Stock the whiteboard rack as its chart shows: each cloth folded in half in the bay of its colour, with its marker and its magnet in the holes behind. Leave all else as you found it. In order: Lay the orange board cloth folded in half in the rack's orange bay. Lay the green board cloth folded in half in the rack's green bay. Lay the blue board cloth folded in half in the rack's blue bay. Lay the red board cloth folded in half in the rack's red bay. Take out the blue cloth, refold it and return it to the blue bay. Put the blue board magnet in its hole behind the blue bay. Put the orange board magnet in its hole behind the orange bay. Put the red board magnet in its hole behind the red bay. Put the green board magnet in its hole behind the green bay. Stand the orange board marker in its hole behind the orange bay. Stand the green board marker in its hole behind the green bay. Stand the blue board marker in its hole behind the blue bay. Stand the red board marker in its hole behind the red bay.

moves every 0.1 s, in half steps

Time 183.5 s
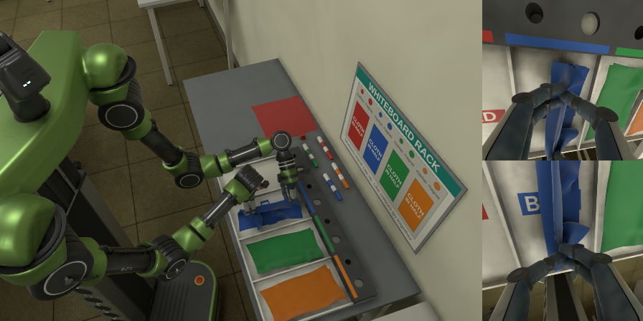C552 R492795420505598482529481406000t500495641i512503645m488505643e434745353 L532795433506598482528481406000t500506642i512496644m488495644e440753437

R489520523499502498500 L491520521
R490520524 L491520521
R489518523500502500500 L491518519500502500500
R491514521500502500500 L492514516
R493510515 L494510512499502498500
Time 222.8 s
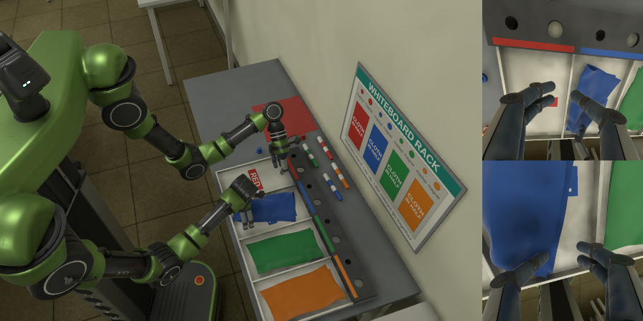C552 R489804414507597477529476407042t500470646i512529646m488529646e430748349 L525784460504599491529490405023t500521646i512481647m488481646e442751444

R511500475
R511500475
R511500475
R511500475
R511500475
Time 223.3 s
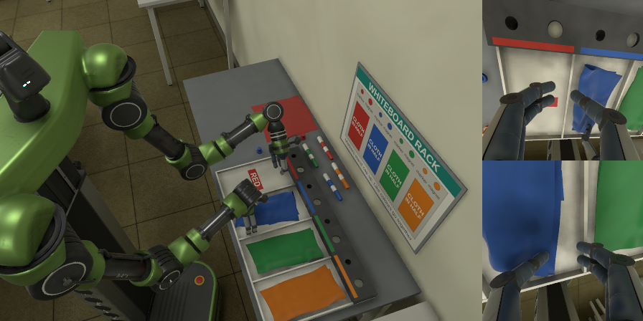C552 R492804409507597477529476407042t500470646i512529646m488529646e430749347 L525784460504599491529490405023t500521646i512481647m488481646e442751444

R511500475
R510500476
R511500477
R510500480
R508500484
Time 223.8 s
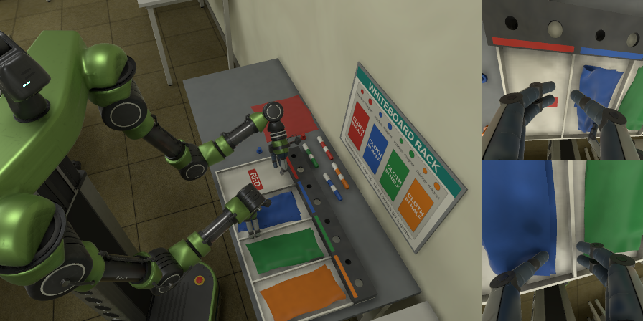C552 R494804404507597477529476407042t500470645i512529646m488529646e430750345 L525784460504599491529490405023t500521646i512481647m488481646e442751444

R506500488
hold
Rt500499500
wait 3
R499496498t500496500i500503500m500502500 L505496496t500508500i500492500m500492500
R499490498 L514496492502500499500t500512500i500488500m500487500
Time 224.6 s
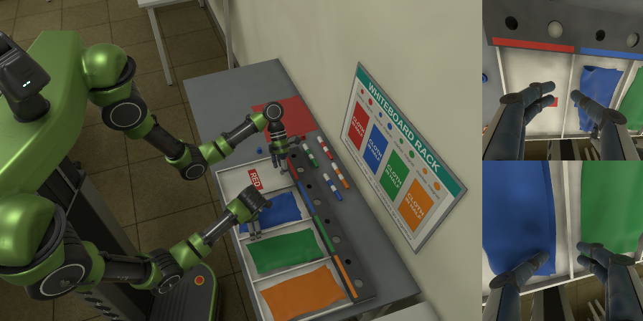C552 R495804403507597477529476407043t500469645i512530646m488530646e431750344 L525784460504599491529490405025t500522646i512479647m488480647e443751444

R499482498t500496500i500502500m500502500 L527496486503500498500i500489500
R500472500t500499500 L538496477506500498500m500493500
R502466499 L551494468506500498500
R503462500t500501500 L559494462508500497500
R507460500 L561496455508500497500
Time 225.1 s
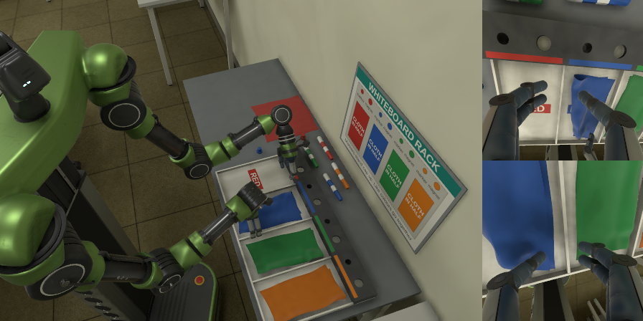C552 R496799403507597477529476407048t500466645i512531646m488531646e431749345 L533783456505600494529493405047t500532646i512469647m488468647e448749444

R513458501503500500500 L562496452509500496500
R528458504506500501500 L558496450509498496500
R543458508510500503500 L555496450508498494500
R561460510512500503500 L550496446506500495500
R570462508514500505500 L543496444506500495500
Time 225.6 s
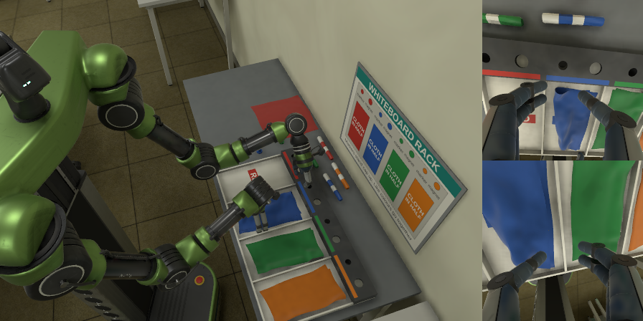C552 R502791405506598482529481406047t500467645i512531646m488531646e437746347 L546783446507600500529498404047t500532646i512469647m488468647e455746441

R572468507515500504500 L537496439506500495500
R565474505515500504500 L530498436508500494500
R551484502514500502500 L526500434507502492500
R538490497511502502500 L525502432505504494500
R527496493510504500500 L525506430505506494500
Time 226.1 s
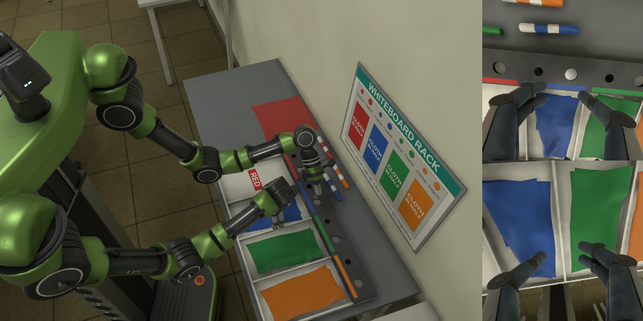C552 R515786407503600491530491405047t500467645i512531646m488531646e447741349 L553783433510599505528502404047t500532646i512469647m488468647e458745435

R521498492509506499500 L525508430505508494500
R519498491510508497500 L523510429505508494500
R516498491509510496500 L521510430505508494500
R510498490506510495500 L517508435504508495500
R506498491505508496500 L514506445504506495500
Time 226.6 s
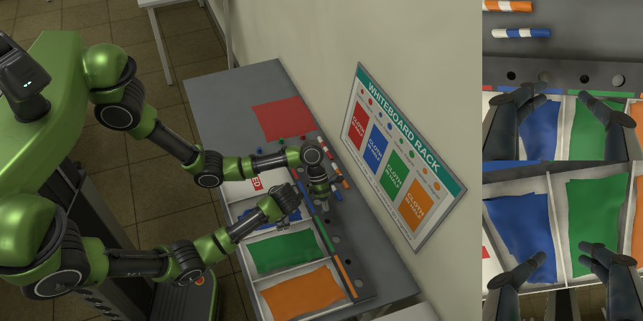C552 R520786405504600497524496403047t500467645i512531646m488531646e448741347 L559785419514599508523505403047t500532646i512469647m488468647e461744430

R501498492505506496500 L511504460502506496500
R500498493503504498500 L507502472502504496500
hold
L499500491
hold
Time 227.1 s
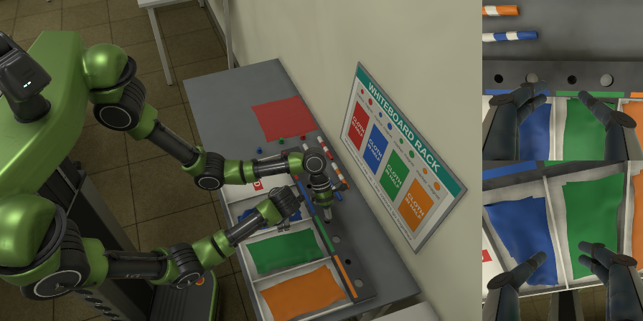C552 R520786404505600499521498402047t500467645i512531646m488531646e447742345 L561786414517598509521505402047t500532646i512468647m488468647e462743427

hold
hold
hold
B499504500
B498510501
B497518502
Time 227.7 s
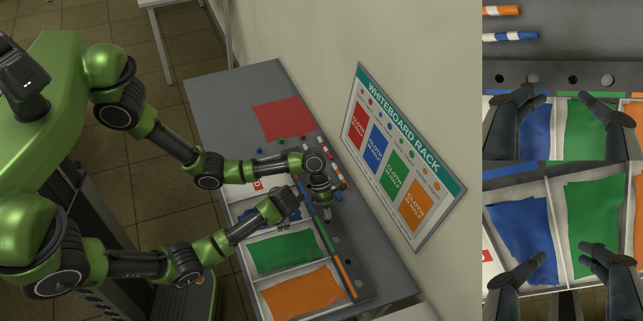C552 R520786406505600499521498402047t500467645i512531646m488531646e446742347 L560786415517598509521506402047t500532646i512469647m488468647e462743429

B495525502
B494533503
B493539504
B492545504
B490550504
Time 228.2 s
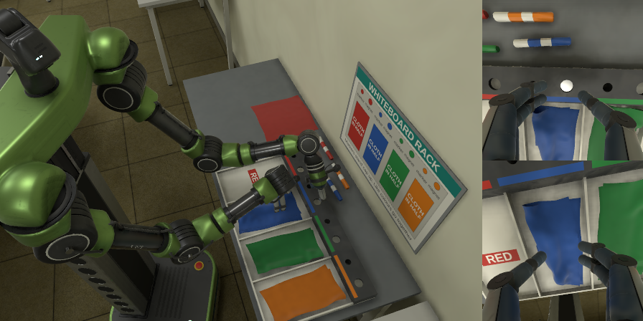C552 R518786424505600499522498403047t500467645i512531646m488531646e445742367 L558786433517598509522506403047t500532646i512469647m488468647e459743449

B489554505
B489558505
B488562505
B488564506
B487566506
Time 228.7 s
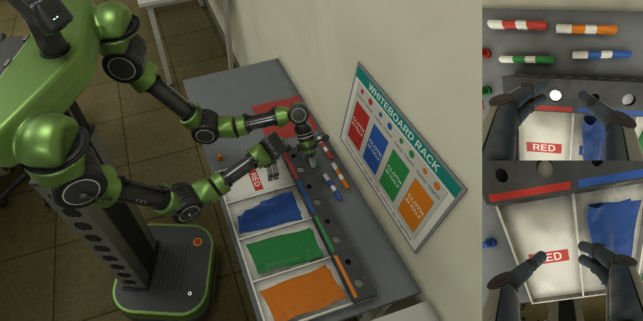C552 R513786462505600499524498403047t500467645i512531646m488531646e442742401 L553786473516598510524505403047t500532646i512469647m488468647e454743483

B487567506
B487566506
B488565506
B488563506
B488560506
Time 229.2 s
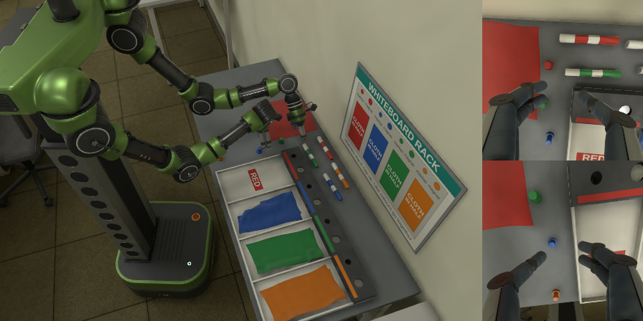C552 R508786498506600499526498404047t500467645i512531646m488531646e437742438 L548786509516598510526505404047t500532646i512469647m488468647e448743521

B489557505
B490553505
B491548504
B492542504
B493536503
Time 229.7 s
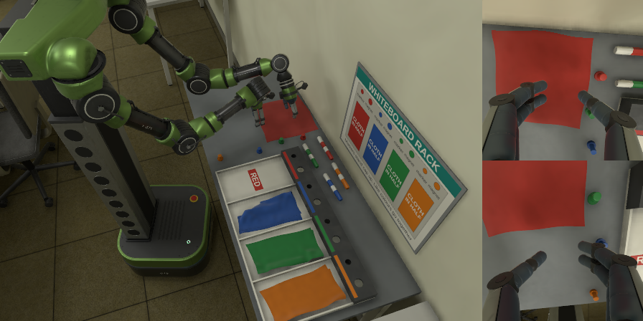C552 R503786530506600499528498404047t500467645i512531646m488531646e434742467 L543786542516598510528505404047t500532646i512468647m488468647e443743551

B495529503
B496522502
B497515501
B498508501
hold
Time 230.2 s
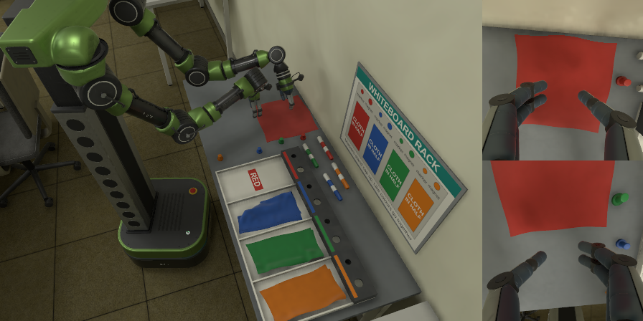C552 R501786544506600499529498404047t500467645i512531646m488531646e432742479 L540786556516598510528505404047t500532646i512468647m488468647e441743562

hold
hold
hold
hold
R501502502 L501500502
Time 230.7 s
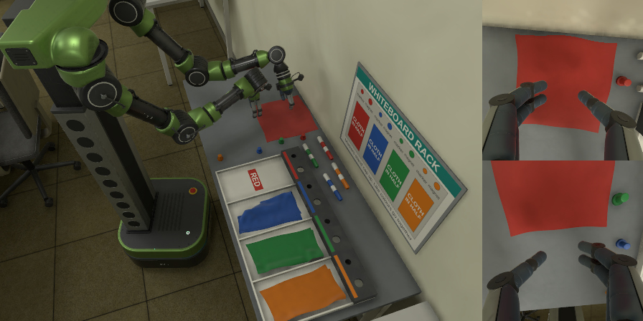C552 R501786544505600499529498404047t500467645i512531646m488531646e432742479 L540786556516598510529505404047t500532646i512468647m488468647e441743562

R507506502 L507504500
R516512505 L515510504
R521516509500502497500 L522516506500502497500
R527522513 L524522510
R529526516500502497500 L527526510502502496500
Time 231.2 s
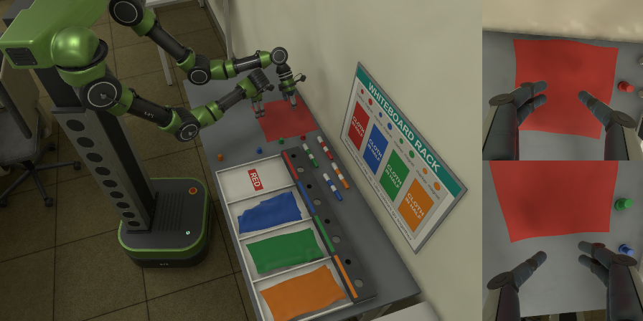C552 R504789545506600499528498404047t500467645i512531646m488531646e434740480 L543789557517598510528505404047t500532646i512468647m488468647e443742563

R526530516500502497500 L527528510
R525532514 L527530510
R521532509500502497500 L524530510500502497500
R520534507500502497500 L521534509
R515534504 L516534508
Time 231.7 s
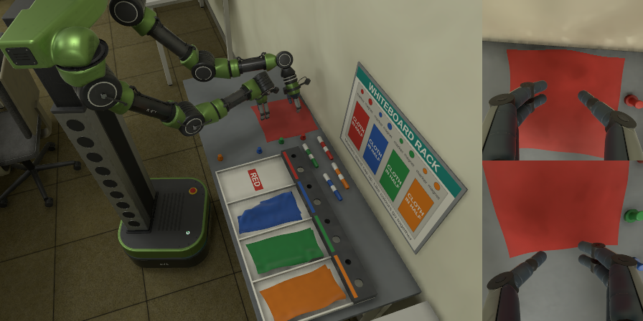C552 R510796548507600499527497404047t500467645i512531646m488531646e439736483 L549796560518598511527506404047t500532646i512468647m488468647e448738564

R512536503 L512536506
R510534503 L508534504
R506534501 L506532501
R503530500 L503530500
R502528499 L502528499
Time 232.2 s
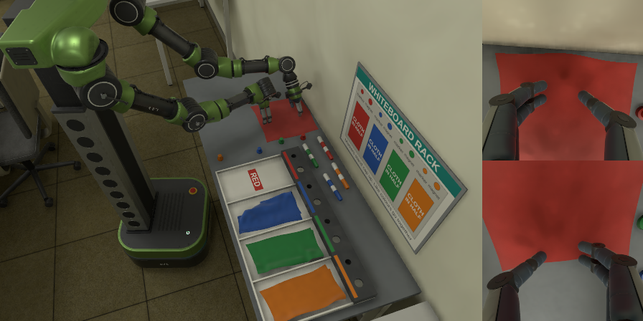C552 R512804549508600499527497404047t500467645i512531646m488531646e442733485 L552803561518598511527505404047t500532646i512468647m488468647e451735564

R500524497 L499522498
R500520497 L499518498
R499514498 L498512497
L498508497
hold
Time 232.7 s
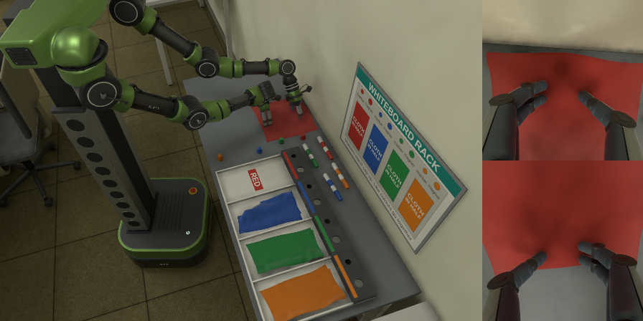C552 R512808549508600499527497404047t500467645i512531646m488531646e443731486 L552807561519598511527505404047t500532646i512468647m488468647e452734564

R498504497 Lt500501500
Lt500502500
hold
Rt500500501 L497504500t500503500
hold
Rt500504500i500495500m500495500 Lt500496500i500505500m500505500
R499504498499500498500t500505500 L499504498503500500500
Li500505500m500505500
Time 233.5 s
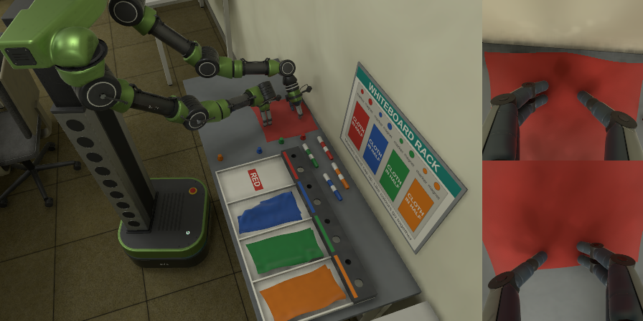C552 R512808550508600500527498404043t500468645i512528646m488529646e443731486 L552807560519598510527505404042t500531645i512472647m488471647e452734564

R498504497t500505500i500495500m500496500 Lt500496501i500505500m500505500
Rt500505500m500496500 Lt500496500
Rt500505500 Lt500495500
Lt500494499i500505499m500504499
Rt500506499i500497500m500497500 Lt500483495i500512496m500512497
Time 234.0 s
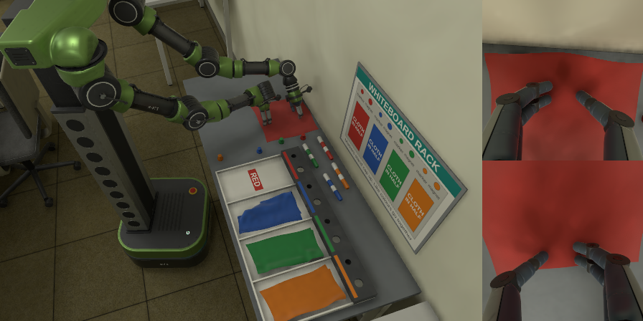C552 R512807550509600500527498404037t500470646i512524646m488525646e443732486 L552807560519598510527505404035t500529645i512477647m488476646e453734564

Rt500517495i500489497m500489497 Lt500480494i500514496m500514496
Rt500527490i500481494m500481494 L496504501504500502500t500476491i500518494m500518494
R496504495497500500500t500528488i500479492m500478492 Lt500480491i500517494m500518494
R496500498497500500500t500519492i500483494m500481494 L498498497503500500500t500486494i500514495m500514495
Rt500511496i500488496m500488496 Lt500513508i500488506m500489506
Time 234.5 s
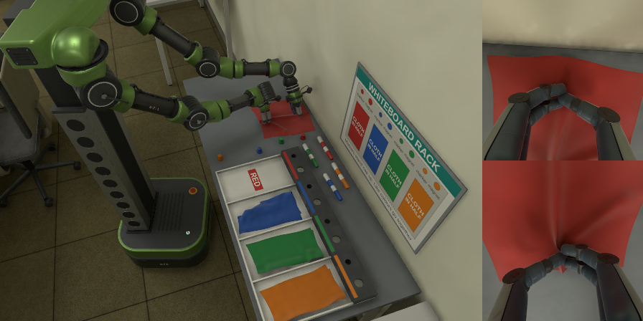C552 R513808549509600499527497404000t500496636i512505640m488507641e443732486 L552808561518598512527507404000t500502637i512496641m488496641e453734564

Rt500506499i500492498m500491498 Li500487506
Rt500503501i500495500m500494499 Lt500514507
Rt500498503i500499501m500497500 Lm500490504
Rt500496504i500501502m500499501 Lt500505502m500491503
Rt500495504i500502502m500501502 Lt500505502m500491503
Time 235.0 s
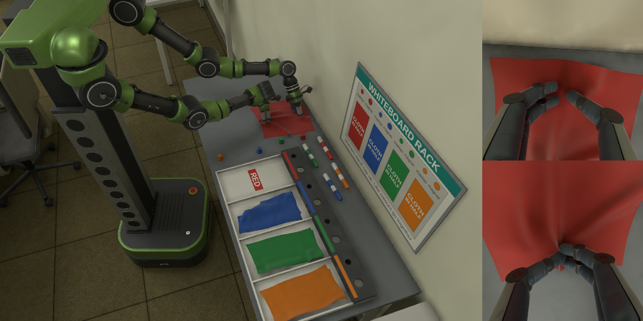C552 R512808549509600498527496404000t500495639i512504643m488506643e443731486 L552807560518598512527507404011t500514644i512484647m488488645e453734564

Rt500495503i500502502m500502502 Lt500506502m500490503
Rt500495503m500502502 Lt500506502m500490503
Rt500495503i500502501m500502501 Lt500506502m500491502
Rt500495503m500502501 Lt500506502m500491502
Ri500501501
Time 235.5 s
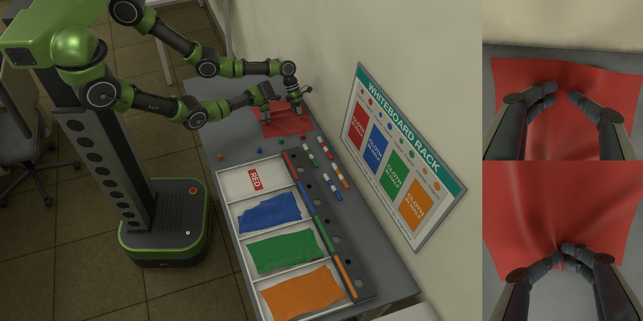C552 R512808549509600498527496404000t500492643i512507645m488508645e443731486 L552807560518598512527507404016t500516645i512484647m488483646e453734564

Rt500495502i500501501
Rt500495502m500501501 Lt500506502
Lm500496502
Rm500501501 Lm500497501
Rt500496502 Lt500506501m500498501
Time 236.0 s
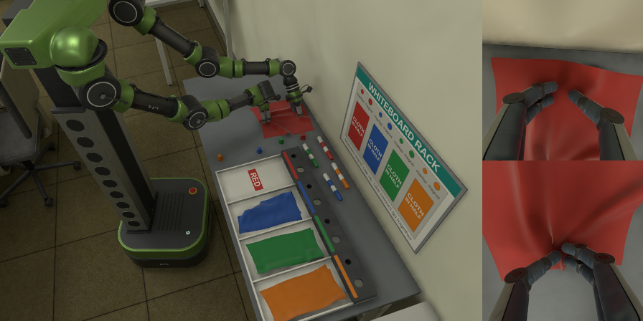C552 R512808549509600499527496404001t500489644i512508646m488509646e443731486 L552807561518598512527507404018t500517646i512484647m488480647e453734564

Lm500498501
Ri500501500 Lm500499501
hold
Lm500500501
hold
Rt500502499i500497499m500498499 L496504498m500501500
R499504498t500510495i500490496m500491496 L498500497t500504502
Rt500519490i500484492m500484492 L498496497m500501500
Rt500522488i500483491m500481491 Lm500502500
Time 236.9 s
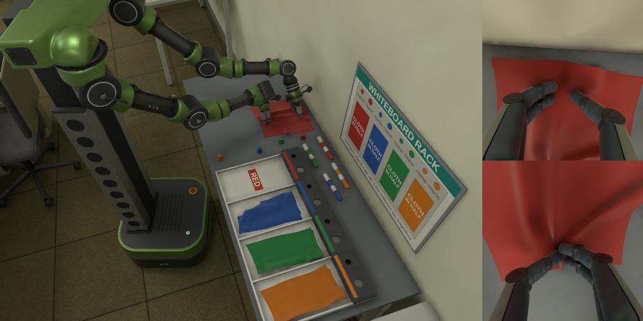C552 R512808550509600498527496404000t500492642i512503644m488508645e443731486 L552807561518598513527507404020t500519646i512484647m488481647e453734564

R498504497 Lt500503501
Rt500518490m500482491 Lm500501499
Rm500483491 Lt500501500m500501499
Lt500500499
Lt500502499i500497500m500498500
L499498498499500498500t500510499i500489500m500489500
L499496498t500516499i500481500m500481500
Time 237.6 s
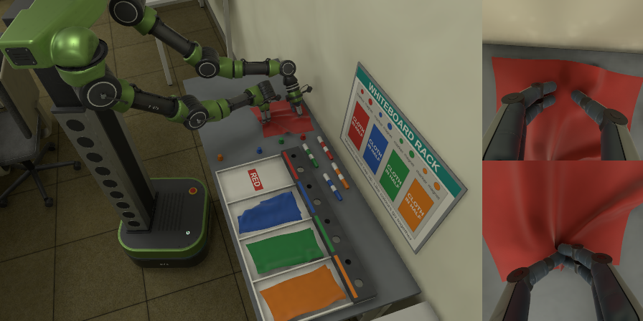C552 R512808550509600498527496404000t500495641i512502643m488506645e443731486 L552807560518598512527507404026t500523646i512481647m488481647e452734564

L499494498497500500500t500513500i500484500m500484500
L499496498497500500500
L499498498
L496502498
L496506498
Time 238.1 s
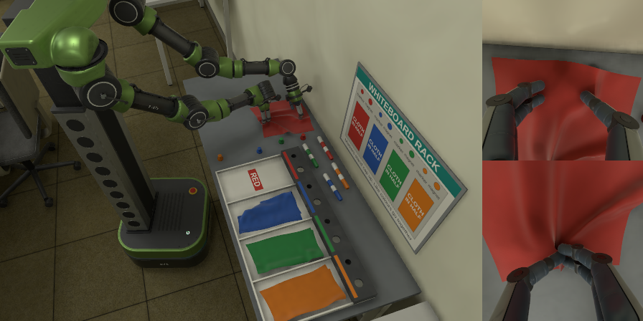C552 R512808550509600498527496404000t500495641i512502643m488506645e443731486 L552806560519598511527505404054t500536646i512465647m488465647e452734564

L496508498
L497508500
L497510500t500501500
hold
hold
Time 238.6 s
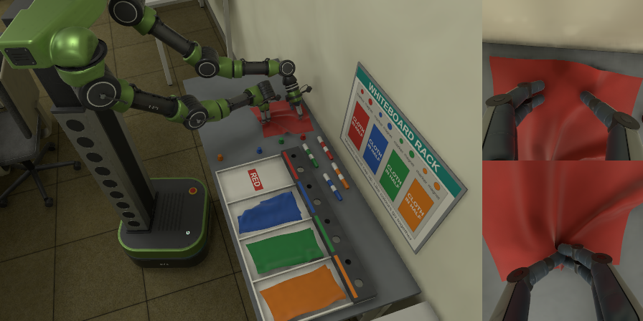C552 R512808550509600498527496404000t500495641i512502643m488506645e443731486 L552807560519598510527505404054t500535645i512465647m488465647e452734564

Lt500502500
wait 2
L497510500t500496501i500505500m500505500
hold
Li500505500
Lt500495500i500505500m500505500
